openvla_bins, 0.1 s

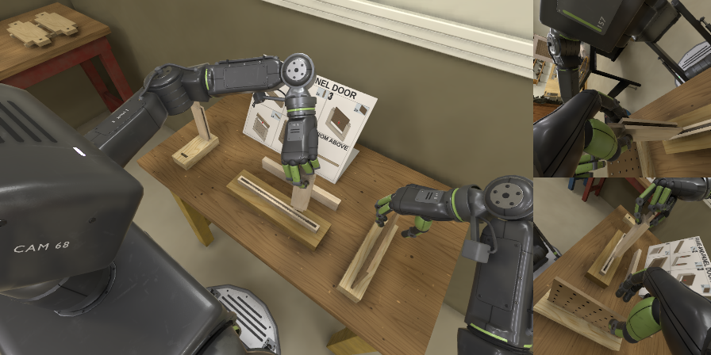R 284 108 570, 2 59 80, -79 -49 38, 36, tips 15 22 124, 24 72 125, 6 72 125, -10 40 66, -21 39 60. L 88 -4 597, 38 67 64, 37 -75 55, 15, tips 16 -34 123, 24 -63 125, 6 -64 124, -10 -43 56, -22 -42 51. Base. Camera 1535, -2 -59 -81

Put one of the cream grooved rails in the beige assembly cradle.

128 128 128 128 128 128 95 128 128 128 128 128 128 128 128 128 128 128 128 128 128 128 137 134 126 128 138 143 1 128 128 128 128 128 128 128 128 128 128 128 128 128 128 128 128 128 128
